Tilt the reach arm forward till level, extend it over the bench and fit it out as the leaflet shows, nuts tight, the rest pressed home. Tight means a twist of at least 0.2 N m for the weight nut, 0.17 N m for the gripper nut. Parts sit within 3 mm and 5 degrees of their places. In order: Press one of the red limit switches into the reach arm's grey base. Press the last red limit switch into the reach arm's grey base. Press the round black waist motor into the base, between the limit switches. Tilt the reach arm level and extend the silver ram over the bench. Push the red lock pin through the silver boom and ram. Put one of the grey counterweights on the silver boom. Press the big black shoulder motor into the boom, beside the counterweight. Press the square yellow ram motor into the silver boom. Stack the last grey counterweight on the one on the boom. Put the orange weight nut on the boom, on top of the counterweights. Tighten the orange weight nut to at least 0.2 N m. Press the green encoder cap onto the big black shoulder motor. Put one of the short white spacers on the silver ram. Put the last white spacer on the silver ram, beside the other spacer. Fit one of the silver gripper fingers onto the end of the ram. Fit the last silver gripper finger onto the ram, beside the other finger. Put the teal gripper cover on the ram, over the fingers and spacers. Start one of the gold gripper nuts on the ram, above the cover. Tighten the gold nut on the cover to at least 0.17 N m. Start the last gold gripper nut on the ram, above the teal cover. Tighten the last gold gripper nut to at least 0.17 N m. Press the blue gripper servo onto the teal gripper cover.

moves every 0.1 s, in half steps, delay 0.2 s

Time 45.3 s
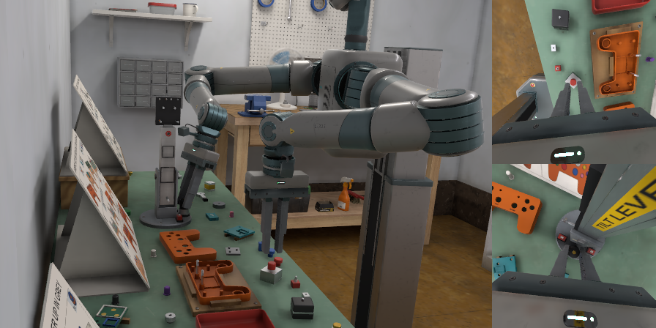C514 R462624607474595482444500583026e464542701 L522618516500600500404500471018e589535467

hold
hold
R501512503e500502494
R502522501
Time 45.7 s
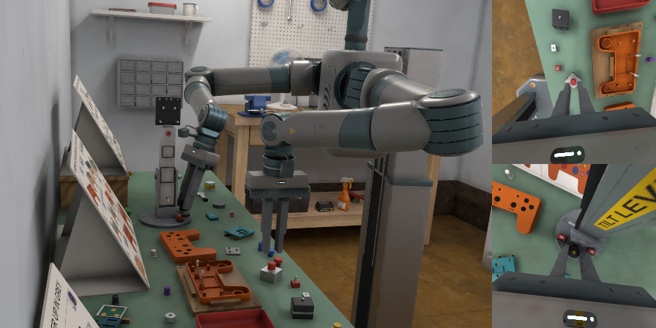C514 R462625607473595482444500583026e464542701 L522618516500600500404500471018e589535467

hold
R502522501
hold
hold
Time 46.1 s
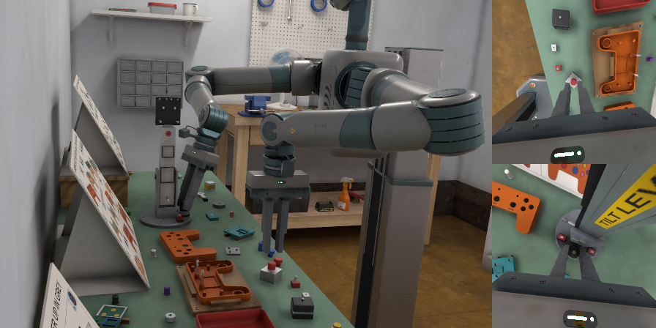C514 R462625607473594482444500583026e464542701 L522617516500600500404500471018e589535467

hold
R502506501
R502496501
R502492501
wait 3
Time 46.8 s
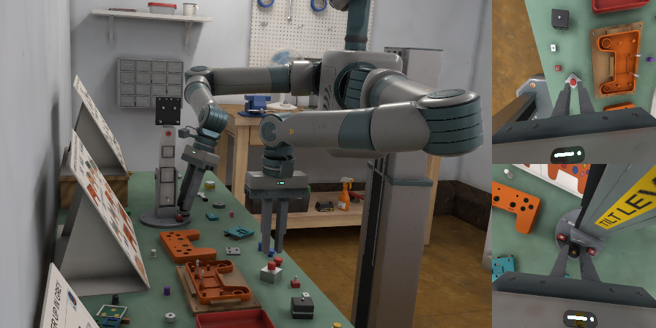C514 R462625607473595482444500583026e464542701 L521618516500600500404500471018e589535467

hold
hold
R502492501500500500510
hold
hold
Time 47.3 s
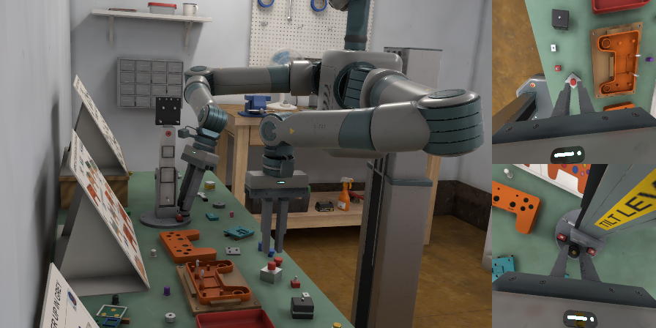C514 R462625607473595482444500583026e464542700 L521618516500600500404500471018e589535467

hold
hold
hold
R510470508
R517436512500504500500
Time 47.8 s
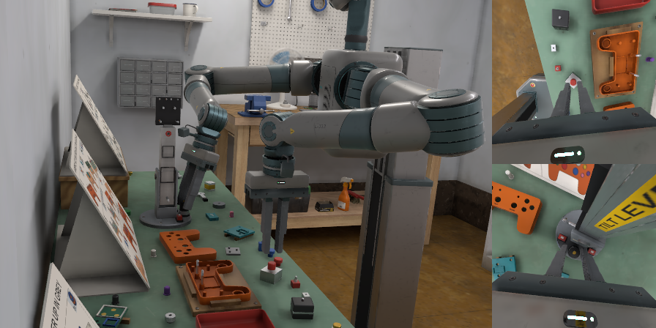C514 R462625607473595482444500583036e464541700 L522618516500600500404500471018e589535467

R516396514501526498500e496432494
R514370515502552494500e497414478
R508352513503570492500
R509346511503578492500
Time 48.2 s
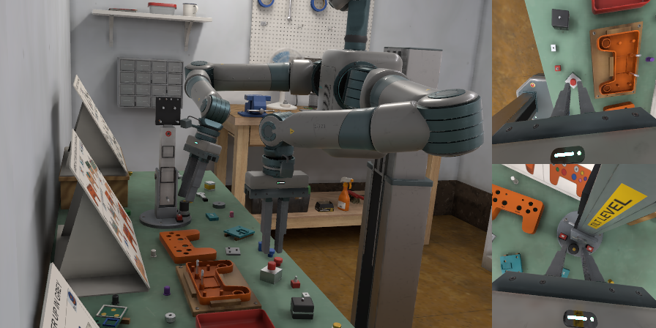C514 R464616608473595483447500585036e464536701 L521618516500600500404500471018e589535467

R509344511503582492500
R509344511501582492500e514398460
R511342512501582492500e519394464
R511342512499582491500e523396470
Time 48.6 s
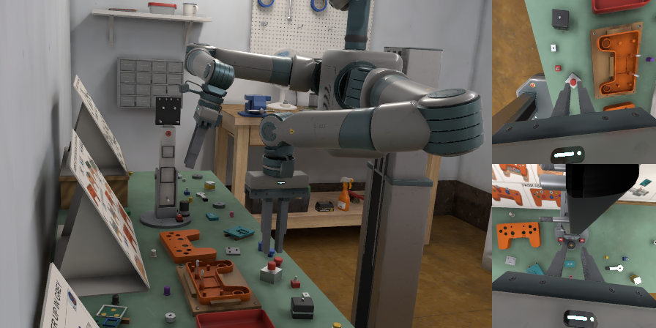C514 R465591610472596496487501599036e464520696 L522618516500600500404500471018e589535467

R511342510499582491500e531386472
R514344509499582491500e543372479
R524350504496580492500e556358477
R525364496496580494500e562368474
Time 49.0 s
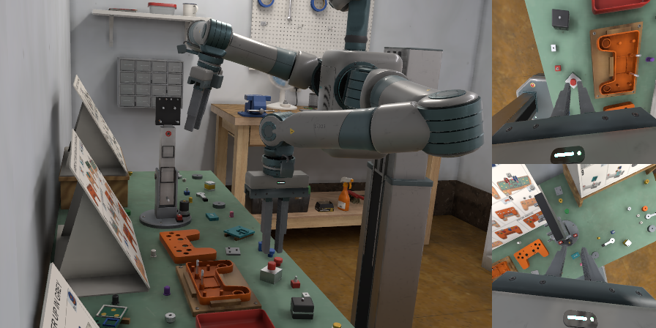C514 R466565612478597507535501594036e467502691 L522618516500600500404500471018e589535467

R484404478493580496500e543416460
R433450462493580496500e519470443
R400492459493572496500e501508435
R398512463495562496500e493526439
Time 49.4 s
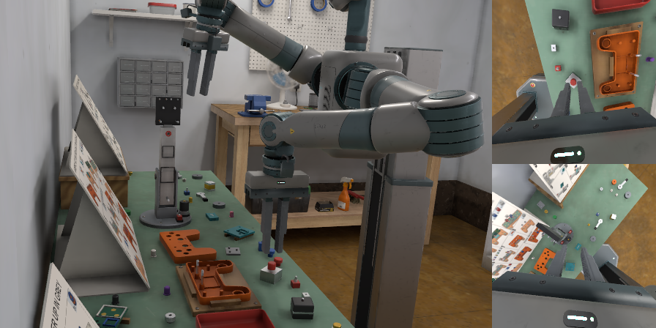C514 R468542611487598513574500568036e477480687 L522617516500600500404500471018e589535467

R427524477496544499500
R460528488497528501500
R484522497499514504500
hold
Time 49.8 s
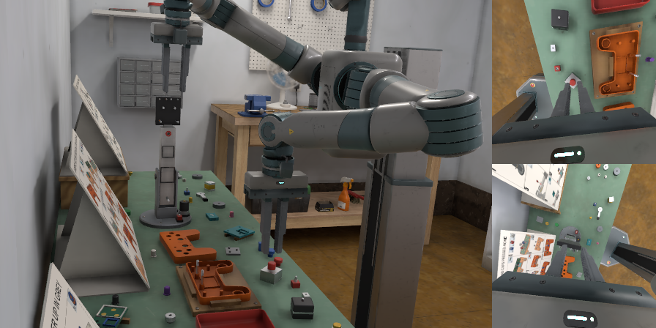C514 R452542604497599514594498535036e476482677 L521618516500600500404500471018e589535467

hold
hold
hold
hold
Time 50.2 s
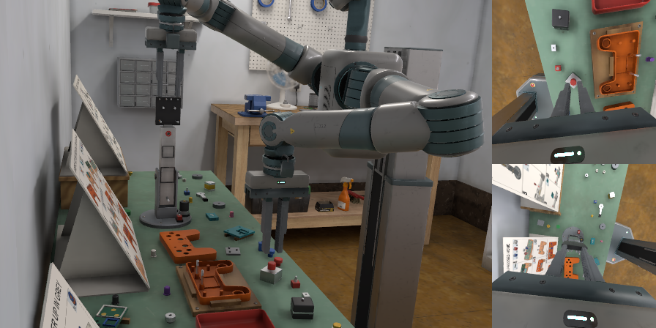C514 R450545603496599514596500529036e476484676 L522618516500600500404500471018e589535467

R501498503500500500540
R501498503500500500540
R501498503500500500538
hold
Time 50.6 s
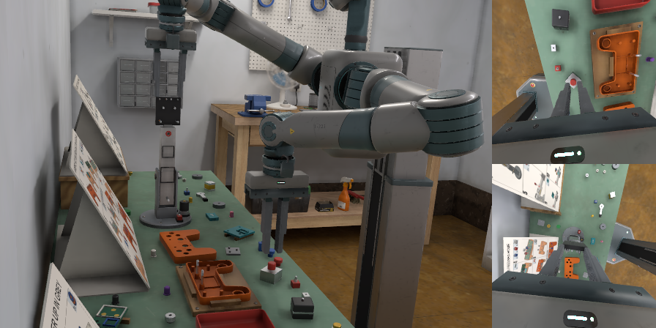C514 R450545603496599514596500529066e476484676 L522618516500600500404500471018e589535467

R503498503
hold
hold
hold
hold
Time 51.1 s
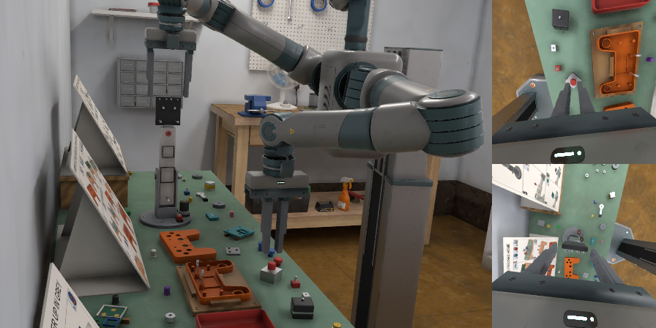C514 R450545603496599514596500529088e476484676 L522618516500600500404500471018e589535467

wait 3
R503498503
hold
hold
R502514505
R502532507
R501550511
R498556512
R499552510
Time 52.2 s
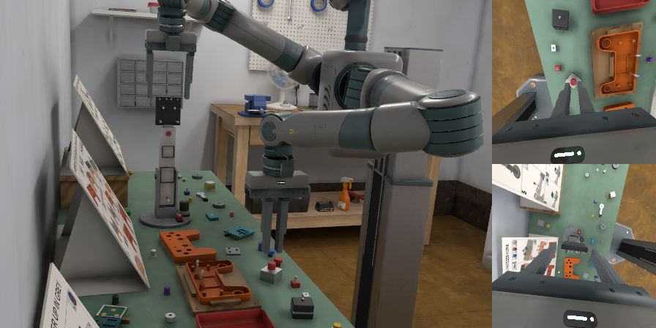C514 R450547604496599514596500529088e475485677 L522618516500600500404500471018e589535467

R501538509498500499500
R502522505
hold
hold
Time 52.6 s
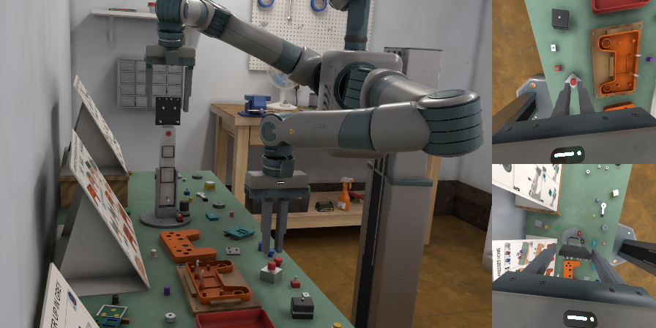C514 R450556605496599514596500529088e473490679 L521618516500600500404500471018e589535467

hold
hold
R501498503500500500460
R503498503500500500460
R503498503500500500460
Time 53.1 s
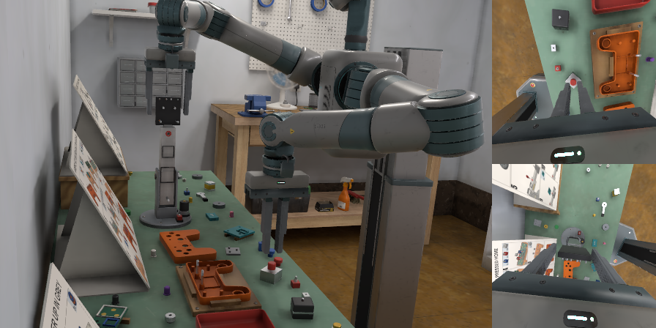C514 R450558605496599513596500529088e472491679 L522618516500600500404500471018e589535467

R499498502499500502490
R501498503499500502490
R501498503500500500490
hold
hold
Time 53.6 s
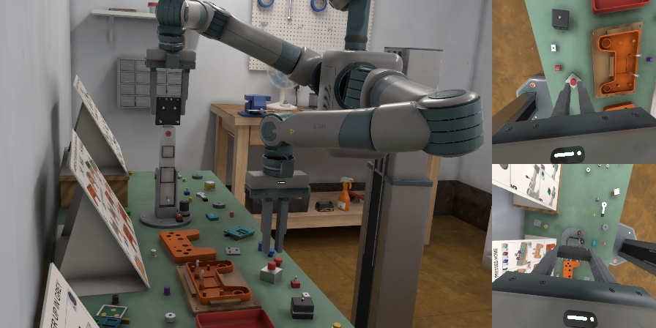C514 R450558605496599513596500529068e472491679 L522618516500600500404500471018e589535467

hold
R501498503500500500500
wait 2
R497496514492500497500
R493496527485500495500
R485500550469500492500e485524607
R481506568458500488500e484542647
R475516585446500484500e487566680
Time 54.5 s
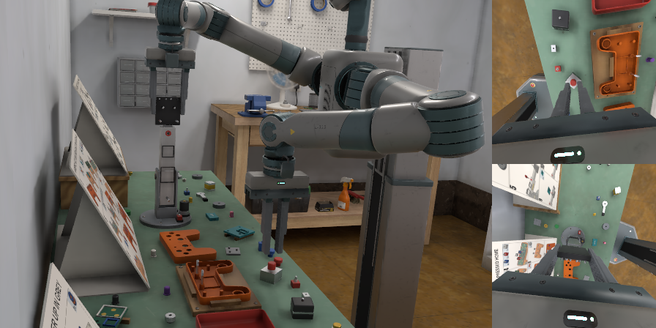C514 R449558607497600509596500529068e472491683 L522618516500600500404500471018e589535467

R473526592441502482500
R472538594437502481500
R472548594435502480500
R473560590435502480500
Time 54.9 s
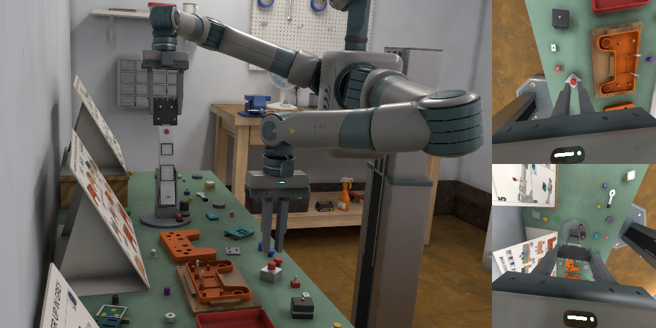C514 R445561620507597477596500529068e469501711 L522617516500600500404500471018e589535467

R475570585435502480500
R478580577433500479500
R481588569433500479500
R484594560435500480500
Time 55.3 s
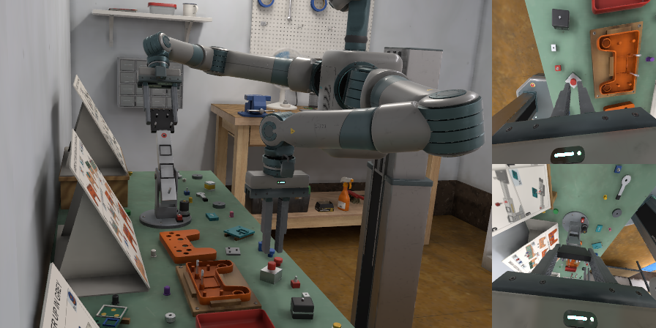C514 R441570634517580442596501529068e475525741 L522618516500600500404500471018e589535467

R486596548439500479500
R490594537445500481500
R493590527449500483500e536622493
R496582518455500485500
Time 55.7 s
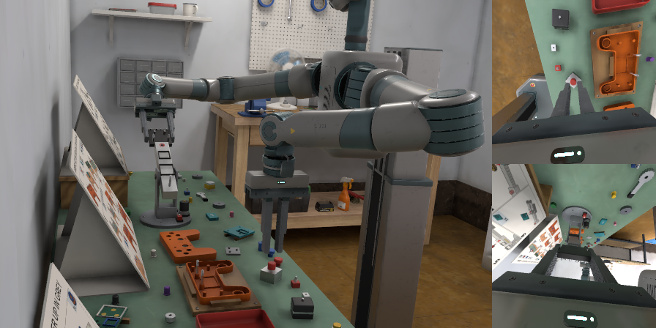C514 R438585643525549416596501529068e485552755 L522617516500600500404500471018e589535467

R499572510460500486500e526602469
R498558506470500490500e520594460
R499546502477500492500e518582460
R500530500487500495500e512558466
